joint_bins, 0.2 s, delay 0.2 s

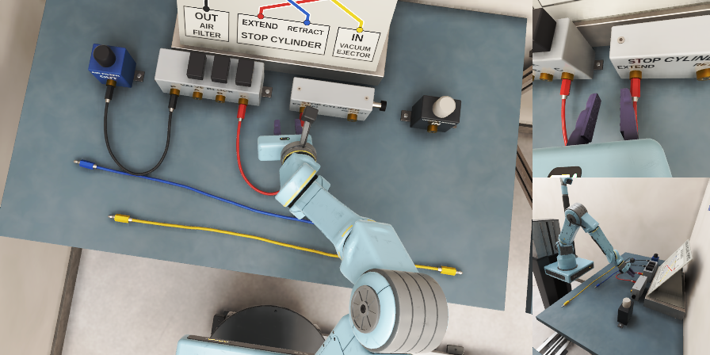R joints 27 44 38 118 28 -33 147, 652 35 74, 77 14 -62, 18 -98 0, 30. Torso joints 512. Camera 389 55 1105, 14 2 -99, 14 -99 0

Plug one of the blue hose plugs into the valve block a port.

128 134 142 131 111 134 120 107 128
